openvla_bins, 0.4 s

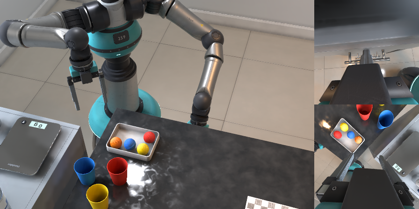R -212 -6 1375, 9 81 59, -95 26 -20, 80. L 139 206 1686, -15 95 26, -95 -21 24, 0. Camera 1923, -3 -69 -72

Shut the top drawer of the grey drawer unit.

128 128 128 128 128 128 254 125 134 122 128 128 128 0
